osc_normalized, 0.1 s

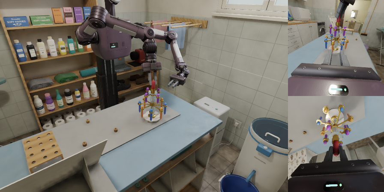R 590 -35 1082, 39 -17 -91, 40 92 0, 20. L 536 190 975, 25 -95 -16, -97 -25 0, 25. Base. Camera 1290 -660 1521, -68 54 -49, 62 79 1

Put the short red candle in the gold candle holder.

[0.000, 0.002, -0.010, 0.000, 0.000, 0.000, 0.80, 0.000, 0.000, 0.000, 0.000, 0.000, 0.000, 0.55, 0.000, 0.000, 0.000]
